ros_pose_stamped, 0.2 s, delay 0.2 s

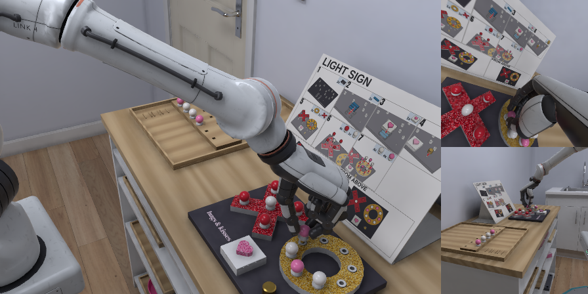R 540 -370 76, -6 -1 -100, 85 -53 -4, 12, tips 21 48 176, 33 81 178, 8 81 177, -14 61 79, -31 59 72. Base. Camera 51 -742 639, 51 67 -54, 79 -61 0
pose: {position: {x: 0.5405, y: -0.3701, z: 0.0761}, orientation: {x: -0.873, y: -0.487, z: 0.030, w: 0.009}}
gripper: {position: 0.0120}
thumb: {thumb_x: 0.0212, thumb_y: 0.0477, thumb_z: 0.1763}
index: {index_x: 0.0334, index_y: 0.0808, index_z: 0.1778}
middle: {middle_x: 0.0083, middle_y: 0.0812, middle_z: 0.1773}
ring: {ring_x: -0.0141, ring_y: 0.0606, ring_z: 0.0794}
little: {little_x: -0.0310, little_y: 0.0593, little_z: 0.0722}
base: {forward: 0.0000, left: 0.0000, turn_left: 0.000}

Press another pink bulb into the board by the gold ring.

pose: {position: {x: 0.5415, y: -0.3687, z: 0.0749}, orientation: {x: -0.873, y: -0.487, z: 0.030, w: 0.008}}
gripper: {position: 0.0000}
thumb: {thumb_x: 0.0224, thumb_y: 0.0619, thumb_z: 0.1722}
index: {index_x: 0.0319, index_y: 0.0738, index_z: 0.1754}
middle: {middle_x: 0.0080, middle_y: 0.0726, middle_z: 0.1734}
ring: {ring_x: -0.0146, ring_y: 0.0604, ring_z: 0.0798}
little: {little_x: -0.0304, little_y: 0.0592, little_z: 0.0722}
base: {forward: 0.0000, left: -0.0001, turn_left: 0.000}
